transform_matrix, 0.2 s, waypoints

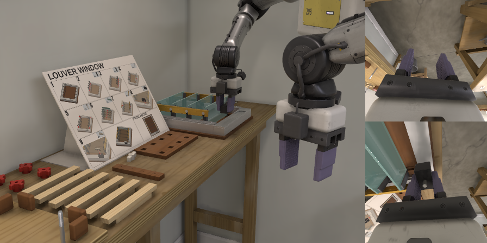R 239 -364 98, 0 0 -100, -83 56 0, 27. L 266 401 195, 0 1 -100, -57 82 1, 52. Base. Camera 527 1003 453, -10 -95 -28, -99 10 0
right matrix: -0.558 -0.830 -0.002 0.239 -0.830 0.558 -0.002 -0.364 0.003 0.000 -1.000 0.098; gripper: 0.027
left matrix: -0.818 -0.575 0.002 0.266 -0.575 0.818 0.008 0.401 -0.006 0.005 -1.000 0.195; gripper: 0.052
base: 0.000 0.000 0.000

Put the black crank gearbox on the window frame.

right matrix: -0.554 -0.832 0.000 0.214 -0.832 0.554 -0.001 -0.401 0.000 -0.001 -1.000 0.098; gripper: 0.000
left matrix: -0.818 -0.575 0.002 0.266 -0.575 0.818 0.009 0.400 -0.007 0.006 -1.000 0.195
